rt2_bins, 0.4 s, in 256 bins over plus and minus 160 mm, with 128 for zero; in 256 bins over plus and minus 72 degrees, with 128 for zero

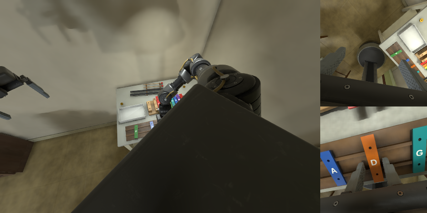R 300 -330 44, 0 1 -100, -57 -82 -1, 36. L 590 102 503, 0 0 -100, 0 -100 0, 110. Base. Head -49 57. Camera 96 -53 817, 36 -41 -84, -75 -66 0

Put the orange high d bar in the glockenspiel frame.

0 127 127 117 127 128 128 171 128 128 128 128 128 128 0 128 128 128 128 128
